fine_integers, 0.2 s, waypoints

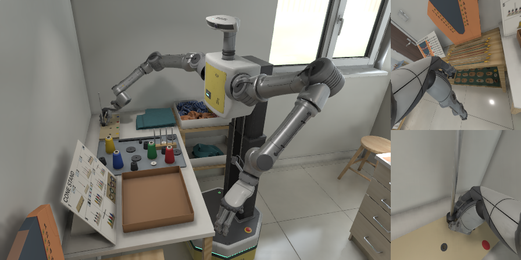R 635 -627 39, 40 23 -88, 50 -86 0, 21, tips 15 29 135, 25 70 136, 7 62 136, -11 43 71. L 378 617 214, 0 0 -100, -92 -40 0, 104, tips 9 10 133, 25 -112 135, 6 -113 135, -11 -113 131. Base. Camera 784 1188 948, -37 -79 -49, -91 42 2
63520,-62657,3898,-28320,-7641,-7032,2062,1502,2934,13463,2499,7009,13556,683,6224,13602,-1106,4343,7132,37792,61727,21383,26252,-17232,-11,10370,876,996,13307,2488,-11244,13485,647,-11258,13531,-1136,-11316,13132,0,0,0

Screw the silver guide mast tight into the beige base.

63654,-62334,3917,-29756,-3482,-7390,337,1605,4100,13163,2501,6456,13408,684,5875,13308,-1106,4342,6932,37782,61751,21378,26254,-17231,-8,10370,877,993,13308,2490,-11245,13485,647,-11257,13531,-1137,-11315,13132,4,4,3
